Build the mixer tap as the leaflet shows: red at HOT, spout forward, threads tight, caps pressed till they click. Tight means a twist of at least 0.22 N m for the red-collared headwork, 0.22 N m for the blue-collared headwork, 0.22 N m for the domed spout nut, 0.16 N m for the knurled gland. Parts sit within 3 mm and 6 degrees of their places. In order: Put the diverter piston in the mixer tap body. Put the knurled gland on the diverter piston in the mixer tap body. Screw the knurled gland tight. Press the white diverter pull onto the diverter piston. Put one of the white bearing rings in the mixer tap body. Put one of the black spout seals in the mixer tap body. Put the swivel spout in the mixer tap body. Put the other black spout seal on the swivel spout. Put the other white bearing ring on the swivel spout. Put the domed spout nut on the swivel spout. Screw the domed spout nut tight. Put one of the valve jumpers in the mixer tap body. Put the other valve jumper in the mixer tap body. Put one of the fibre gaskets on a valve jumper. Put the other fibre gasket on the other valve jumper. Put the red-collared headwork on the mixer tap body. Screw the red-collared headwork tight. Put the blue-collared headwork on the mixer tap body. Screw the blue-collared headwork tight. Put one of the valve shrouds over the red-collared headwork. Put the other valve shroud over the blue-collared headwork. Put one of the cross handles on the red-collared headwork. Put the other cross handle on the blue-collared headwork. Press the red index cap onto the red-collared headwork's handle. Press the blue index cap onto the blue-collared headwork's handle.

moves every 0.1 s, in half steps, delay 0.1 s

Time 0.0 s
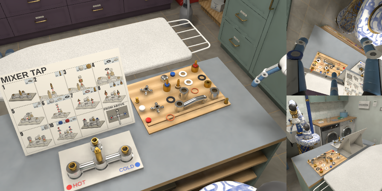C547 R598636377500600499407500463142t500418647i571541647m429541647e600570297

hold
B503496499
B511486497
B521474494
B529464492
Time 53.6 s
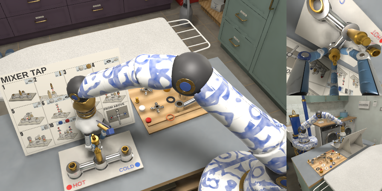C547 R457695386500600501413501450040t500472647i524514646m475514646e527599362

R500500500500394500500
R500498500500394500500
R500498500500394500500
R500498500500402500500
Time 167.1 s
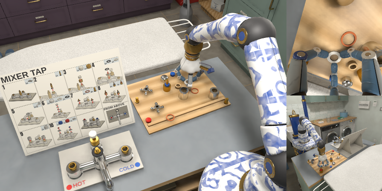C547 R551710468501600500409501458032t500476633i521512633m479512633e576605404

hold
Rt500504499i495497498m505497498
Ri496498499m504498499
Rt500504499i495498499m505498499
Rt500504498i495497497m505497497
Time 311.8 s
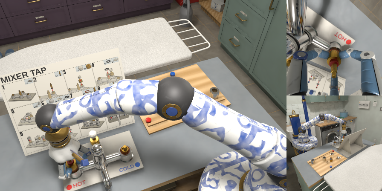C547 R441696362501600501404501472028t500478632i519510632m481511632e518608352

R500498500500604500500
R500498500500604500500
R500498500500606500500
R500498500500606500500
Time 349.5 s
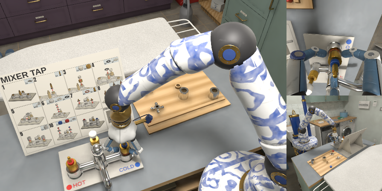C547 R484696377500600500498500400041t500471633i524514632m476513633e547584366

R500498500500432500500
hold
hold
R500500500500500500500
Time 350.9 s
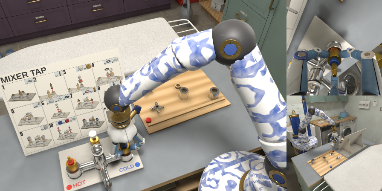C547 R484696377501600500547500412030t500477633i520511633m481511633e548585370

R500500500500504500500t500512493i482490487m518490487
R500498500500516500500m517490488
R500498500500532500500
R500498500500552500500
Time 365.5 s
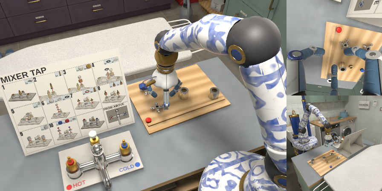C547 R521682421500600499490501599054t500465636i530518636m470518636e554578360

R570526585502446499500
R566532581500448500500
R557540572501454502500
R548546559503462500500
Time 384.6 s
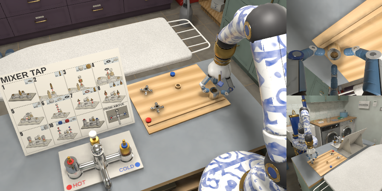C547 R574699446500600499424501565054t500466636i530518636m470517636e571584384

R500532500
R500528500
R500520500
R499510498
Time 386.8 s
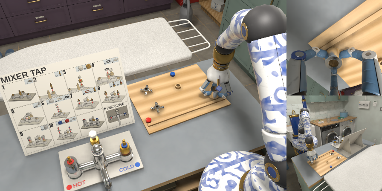C547 R574704446500600500424501565036t500473632i522512632m477512632e571587387

R500476500i489495494
R501480502t500508496i488494493m513494493
R501486502t500509495i487493492m514493492
R500492500t500510495i486492492m515492492
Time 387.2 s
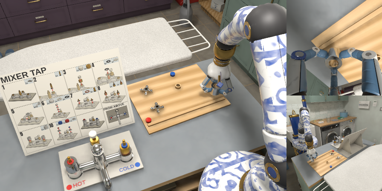C547 R574699446500600500424501565036t500473632i521512632m477513632e571584384

hold
hold
hold
R486496488500498500500
R468490474500496500500
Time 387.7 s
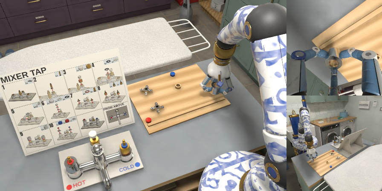C547 R574699446500600499424501565036t500473632i521512632m478513633e571584384

R447482457500494500500
R434478447500492500500
R422476438500490500500
R417474434498490501500
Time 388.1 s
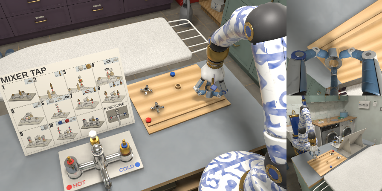C547 R564696438500600500422500562036t500473632i521512632m478513633e568580377

R416474432498490501500
R415476434498490501500
R415476434500490500500
R417476434500490500500
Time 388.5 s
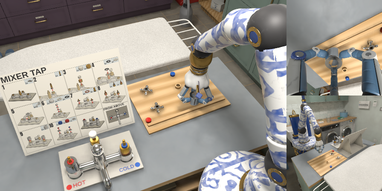C547 R546691424500600500417500556036t500473632i521512632m478513633e566575366

R416474432498490501500
R416474432497490500500
R415476434497490500500e482496466
R415476434498490501500e481498467
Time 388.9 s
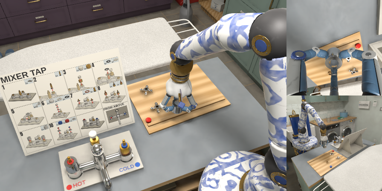C547 R528685411501600500414500550036t500473632i521512632m478513633e563573357

R415476434498490501500i486493492m515493492
R415478434500490500500
R415480434500490500500
R415480434498490501500
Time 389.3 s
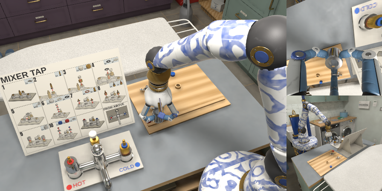C547 R511681397501600500410501544036t500473632i521512632m478513633e559573351

R416482432498490501500
R417486434498490501500
R428492441500490503500
R441502454500492503500
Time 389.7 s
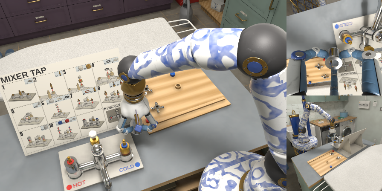C547 R492677383501600500407501537036t500473632i521512632m478513633e553575348

R462522471
R482540486500498500500
R495544496
R500536500
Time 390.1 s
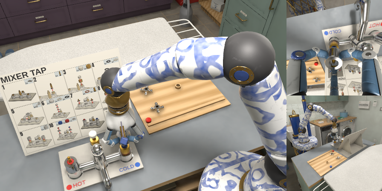C547 R484681376501600500406501534036t500473632i521512632m478513633e547578347

R503522500
hold
Ri486494493
hold
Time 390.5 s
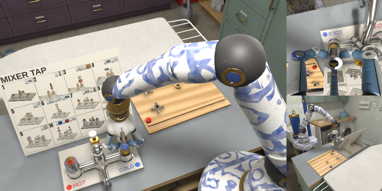C547 R484687376501600500406501534036t500473632i521512632m478513633e545579348

hold
hold
R500498500
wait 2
R500504500
R500508500
R500508500
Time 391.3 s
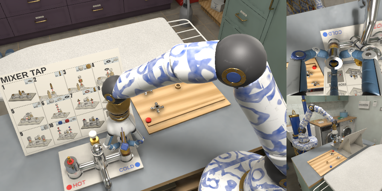C547 R484687376501600500406500534036t500474632i521512632m478513633e545579348

R500508500
R500506500
R501506502
R501506502
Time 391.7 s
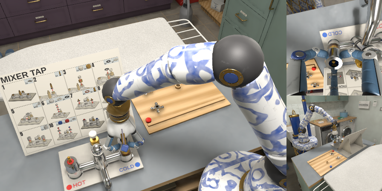C547 R484689376501600500406501534036t500474632i521512632m478513633e544580348

R500506500
hold
hold
hold
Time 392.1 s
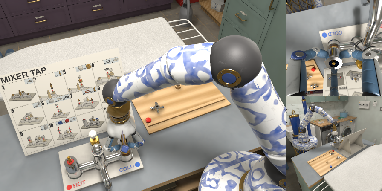C547 R484690376501600500406501534036t500474632i521512632m478513633e543580349

R500508500
R500518500
R500526500
R500526500
R500522500
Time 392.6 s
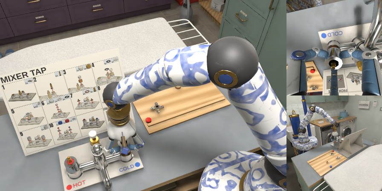C547 R483693376501600500406501534036t500474632i521513632m478513633e542581349

R500516500
hold
hold
hold
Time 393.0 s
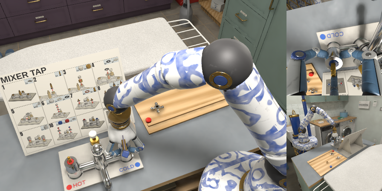C547 R483696376501600500406500534036t500474632i521513632m478513633e540583350

R500502500t500505498i492497497m508497497
Rt500500501i499500500m501500500
Rt500499500i501500500m499500500
Rt500498500i501501500m499501500
Rt500498500i501501500m499501500
Rt500497500i502501500m498501500
Rt500496501i505503500m496502500
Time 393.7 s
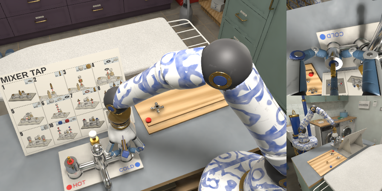C547 R483697376501600500406500534041t500471633i523514633m475514633e540583350

Rt500498500
R500494500t500499500i503501500
R500486500
R502476499
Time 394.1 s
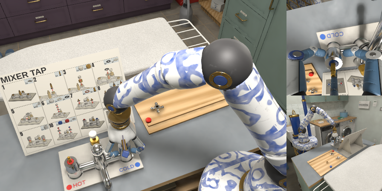C547 R483696376501600500406500534048t500468633i528516633m472516633e540583350

R503466500
R501456502m501500500
R500452500
R498456501
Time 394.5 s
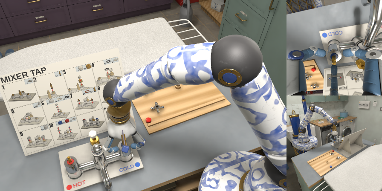C547 R484689376500600500406500534048t500468633i528516633m472516633e544580349

R500466500
R500476500
hold
hold
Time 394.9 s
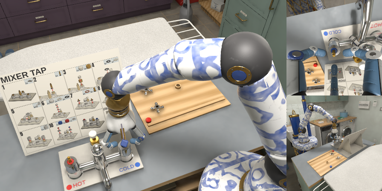C547 R484682376500600500406500534048t500468633i528516633m473516633e547578348

hold
R507490510500502500500t500504500i496498500m504498500
R515482524500504500500
R527486544500508500500i496498500m504497500
R538498562500512500500t500503500
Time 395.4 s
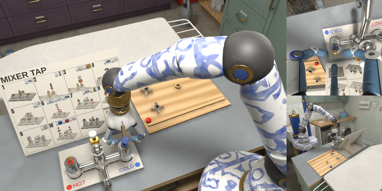C547 R485680378501600500406500535042t500471633i525514633m475515633e548577348

R545510576500514500500t500502500
R550516582500514500500e503504525
R551520584500514500500
R551522584500516500500
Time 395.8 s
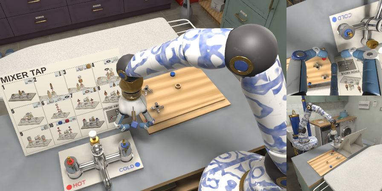C547 R494682393500600500410500544037t500474633i523513633m477513633e550577353

R552524586500516500500
R551526584502514499500
R550530582502514499500
R549532581500514500500
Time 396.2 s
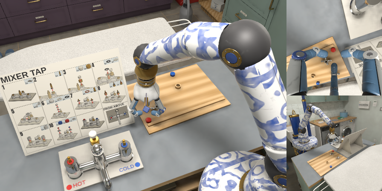C547 R505687410500600499415501553037t500474633i523513633m477513633e550580361

R543534573501514502500
R536534560503512500500
R524532540503508500500
R514528522
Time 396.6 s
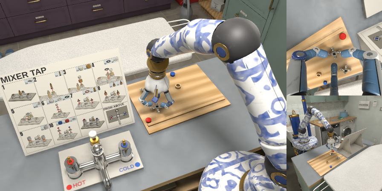C547 R514694425500600500421500561037t500474633i523513633m477513633e550584370

R507516510500502500500
R502506503
hold
hold
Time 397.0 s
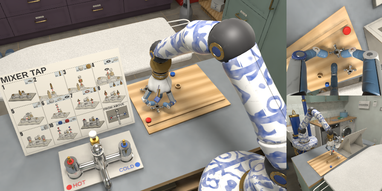C547 R516698429500600499422501563037t500474633i523513633m477513633e549587373

hold
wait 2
R500514500
R502530499
R502542499500498500500
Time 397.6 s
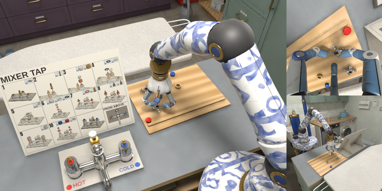C547 R516700429500600500422501563037t500474633i523513633m477513633e549587373

R500544500
R500538500
R500526500
R500512500
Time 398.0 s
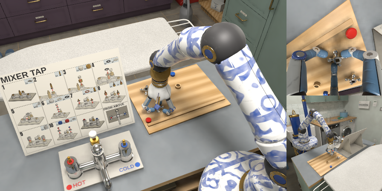C547 R516708429500600499421501562037t500474633i523513633m477513633e546591377

hold
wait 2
Rt500504500i495497500m505497500
hold
Rt500504500i495497500m505497500
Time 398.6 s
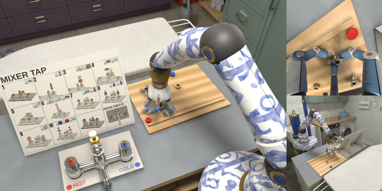C547 R516709429500600500421500562035t500475633i522513633m478512633e546591377

Rt500503500i495497500m505497500
Rt500503500i495497500m501500500
Rt500503500i500500499m500500499
Rt500504500i500501499
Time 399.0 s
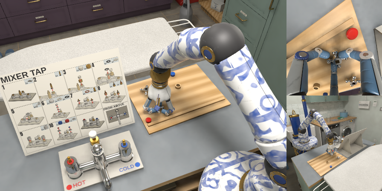C547 R516709429500600500421500562025t500479633i518510634m482510634e546591377

Rt500504500m501500499
Rt500504500
Rt500504500
Rt500504500
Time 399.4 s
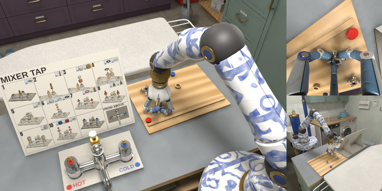C547 R516709429500600500421500562023t500484633i518510633m481510633e546591377

Rt500504500
Rt500504500
Rt500504500
Rt500504500
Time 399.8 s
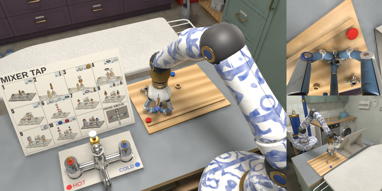C547 R516709429500600500421500562020t500489633i518510633m481510633e546591377

Rt500505500
Rt500501498i496497497m504498497
R500498500t500502496i492495495m508496495
R500494500t500504495i490494494m510495494
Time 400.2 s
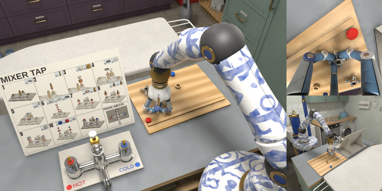C547 R516709429500600500421500562016t500493633i518510633m482510633e546591377

R500488500t500504497i490496495
R502482499i491498495
R500478500
R500474500
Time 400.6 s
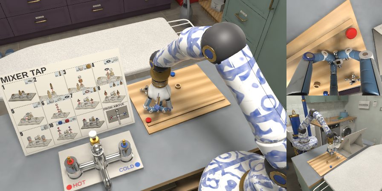C547 R516707428500600500421501562014t500494631i517508632m483508632e547590376

R500476500i491498495
R500480500
R501486502i490498495
R500492500
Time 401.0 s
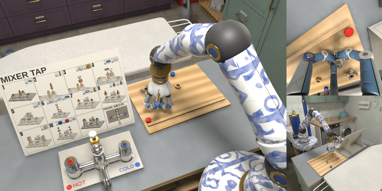C547 R516702428500600500422500562014t500494631i517508632m483508632e548588375

Rt500502499
hold
hold
R489490488500498500500
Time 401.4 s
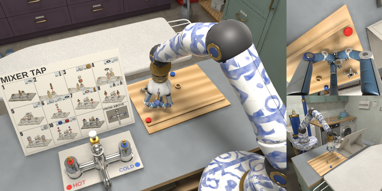C547 R516701428500600500421500562014t500494631i517508632m482508632e548588374

R474480474
R458470459503496500500
R446466450503494500500e488484457
R436462440501494502500e486484453
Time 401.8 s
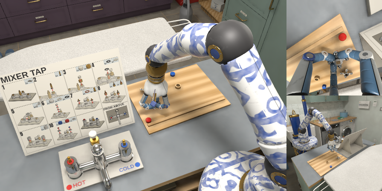C547 R511698424500600500420500561014t500494631i517508632m482508632e547586370

R432460433501494502500
R429460430501494502500
R427464430501492502500i490499495
R427466430500492500500
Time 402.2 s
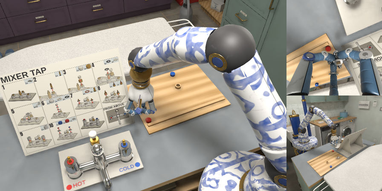C547 R497690411499600502418498557014t500494631i517508632m482508632e545583361

R427468430498492501500
R427470430500494503500
R427474430501494502500
R425476428501492502500
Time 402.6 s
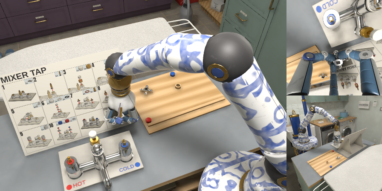C547 R481683396498600502415497553014t500494631i517508632m482508632e541583354

R424478427501492502500m510498495
R425482428501492502500
R425486428500494503500
R424490427501494504500
